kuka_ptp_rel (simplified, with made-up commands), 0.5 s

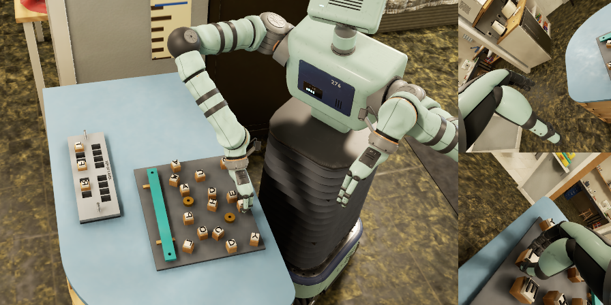R joints 110 46 -110 112 -132 31 -132, 476 -1 34, 0 0 -100, 54 84 0, 21, tips 13 22 104, 17 55 105, 3 56 105. L joints 89 89 -37 115 124 -113 87, 484 284 336, 0 0 -100, -100 0 0, 81, tips 13 10 103, 18 -89 104, 3 -90 105. Torso joints 182. Base. Camera 1359 541 1308, -57 -39 -72, -63 77 8

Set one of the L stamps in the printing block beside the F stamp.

R: PTP_REL {A1 7.88, A2 5.61, A3 -1.31, A4 3.40, A5 9.94, A6 0.71, A7 -3.44}
R: GRIP(6.0)
L: PTP_REL {A1 0.09, A2 -0.11, A3 -0.08, A4 -0.01, A5 -0.01, A6 -0.10, A7 0.11}
